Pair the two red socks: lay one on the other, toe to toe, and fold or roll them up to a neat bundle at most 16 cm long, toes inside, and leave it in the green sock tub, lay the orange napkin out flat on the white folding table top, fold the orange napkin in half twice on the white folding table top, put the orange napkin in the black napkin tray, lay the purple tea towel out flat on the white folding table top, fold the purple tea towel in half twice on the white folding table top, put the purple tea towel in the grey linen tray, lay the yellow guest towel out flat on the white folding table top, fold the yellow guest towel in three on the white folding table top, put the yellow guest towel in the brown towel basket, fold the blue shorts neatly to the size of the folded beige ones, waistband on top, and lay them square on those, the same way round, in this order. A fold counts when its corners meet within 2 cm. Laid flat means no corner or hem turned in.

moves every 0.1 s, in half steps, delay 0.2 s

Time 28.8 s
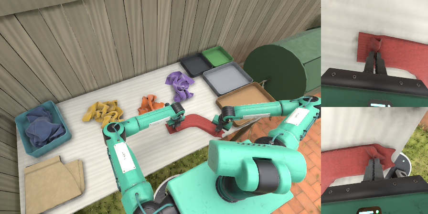C559 R596768365500600500585500448002e681679354 L523768371500600500591500542006e446693323

L500500498
hold
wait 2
R502498498500500500514 L496498498500500500503
R504498496500500500511 L494498496500500500509
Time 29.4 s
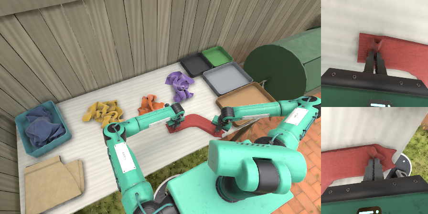C559 R596769365500600500585500448002e681679355 L523769371500600500591500541006e446694323

R504498494 L492498496
R504498494500500500506 L492500496500500500507
R504498494 L494500496
R504498494500500500506 L494498494500500500507
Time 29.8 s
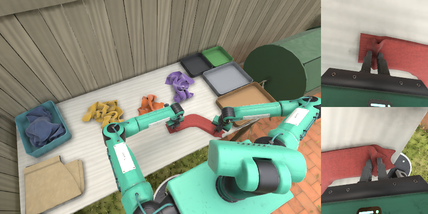C559 R596769365500600500585500448013e682679354 L522769370500600500591500542015e445694322

R506500494 L494498494
R506500494502500500507 L492498494500500500508
R506498494 L492498494
R504496496 L494496494
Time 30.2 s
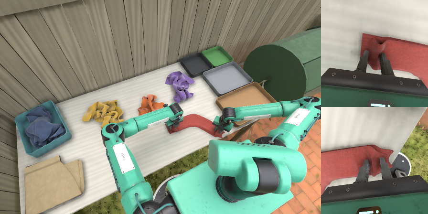C559 R598769364500600499585500448026e683678353 L521769370500600500591500542029e444694322

R502488498 L496488496
R500478498 L498478496
R500472498 L498472498
R500470496 L498466498
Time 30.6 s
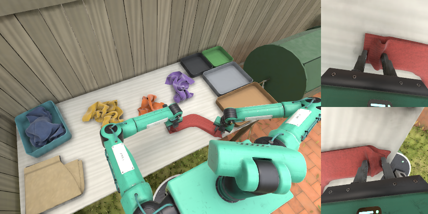C559 R599768363500600500585500448033e684678352 L520768369500600500591500541037e443693321

R500466496 L500450496
R498460498 L502434494
R498458498 L502426492
R500458498 L502422490
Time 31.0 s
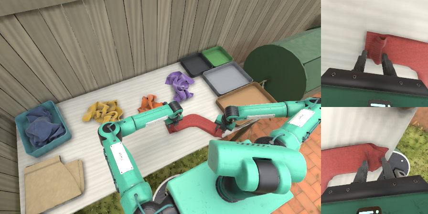C559 R599762363500600500585500448033e685675350 L520760369500600500591500542037e441689322

R500458498 L500422490
R500458498 L500422494
R498456498 L502422494
R498460498 L502428494
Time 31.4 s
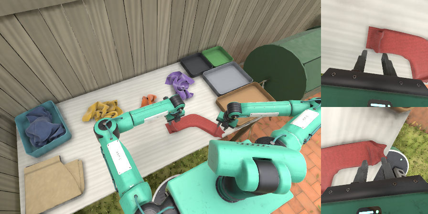C559 R599754363500600500585500448033e687673348 L521744368500600500591500542037e440681322

R498474498 L500454496
hold
hold
hold
